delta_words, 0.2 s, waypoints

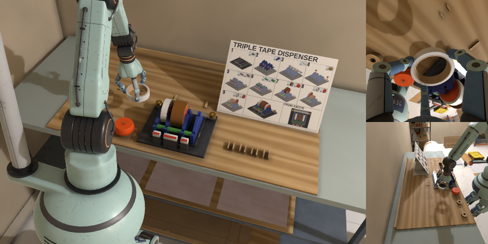R -165 915 1131, 11 99 0, 99 -11 -10, 81, tips 0 -38 145, 51 22 147, -49 20 146. Base. Camera 1035, 2 69 72, 100 -3 0

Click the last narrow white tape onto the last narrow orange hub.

R left 11 down 1 near 26 cw 8 close 15t500509498i461489492m539491491
